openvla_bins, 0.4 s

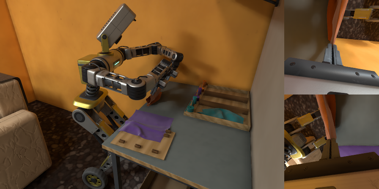R 68 -11 1116, -32 76 57, 82 52 -24, 2. L 170 -94 1285, -33 76 57, -82 -52 23, 3. Base. Camera 1321, -1 -90 -44

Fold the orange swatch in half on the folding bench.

155 151 124 135 121 142 1 155 149 124 135 121 141 13 128 128 128
